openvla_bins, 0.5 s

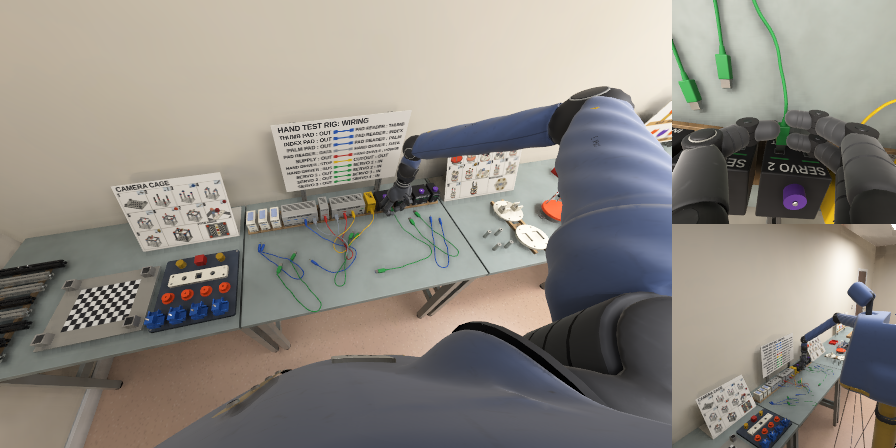R 279 -61 1103, -4 61 79, -95 22 -22, 6, tips 0 -16 158, 15 10 160, -15 14 160. Base. Head -12 52. Camera 879, 0 -61 -79

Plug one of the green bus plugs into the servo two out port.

127 130 128 146 131 140 0 128 128 128 128 128 128 128 128 128 128 128 128 128 128
